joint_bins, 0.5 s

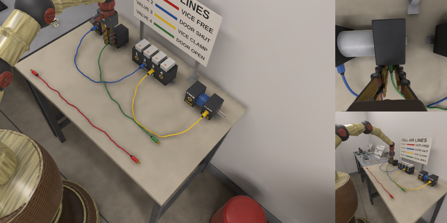R joints 8 52 13 55 0 59 17, 801 -102 58, 0 0 -100, -42 -91 0, 15. Torso joints 248. Base. Camera -144 -573 1115, 52 6 -85, 28 -95 10

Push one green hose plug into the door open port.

128 124 130 133 128 125 127 59 128 128 128 128
